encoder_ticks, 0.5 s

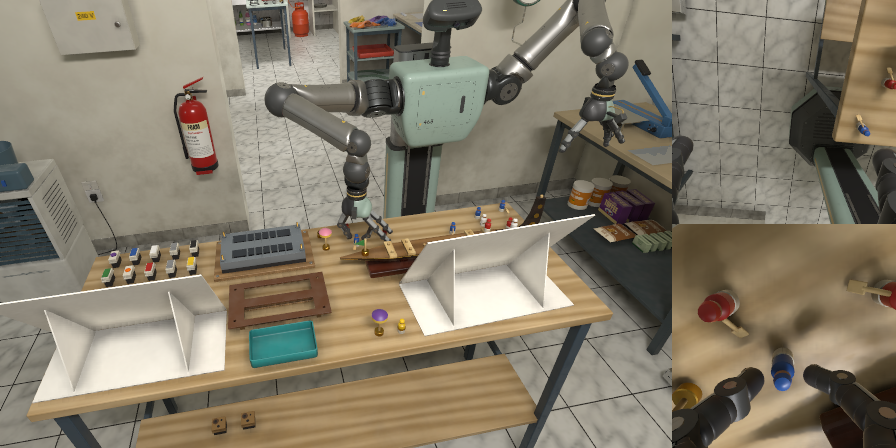R joints 130 70 -138 125 -75 4 72, 402 -379 41, 0 0 -100, 38 92 0, 28, tips 0 -24 145, 23 102 129, 0 22 147, -23 100 131. L joints -7 142 17 121 -61 45 -125, 418 342 266, 0 0 -100, 0 -100 0, 126, tips 0 76 145, 23 -102 129, 0 -74 147, -23 -102 129. Torso joints 679. Base. Camera 1442 -633 850, -80 15 -58, 20 98 -3
3524,2845,475,3465,1199,2099,2868,28,0,-24,145,23,102,129,0,22,147,-23,100,131,1973,3661,2245,3424,1350,2560,621,126,0,76,145,23,-102,129,0,-74,147,-23,-102,129,679,0,0,2048

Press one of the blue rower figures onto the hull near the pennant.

3477,2853,504,3457,1203,2078,2860,28,0,-23,145,23,103,129,0,22,147,-23,103,128,1973,3661,2245,3424,1350,2560,621,126,0,76,145,23,-103,129,0,-74,147,-23,-103,129,679,0,0,2048
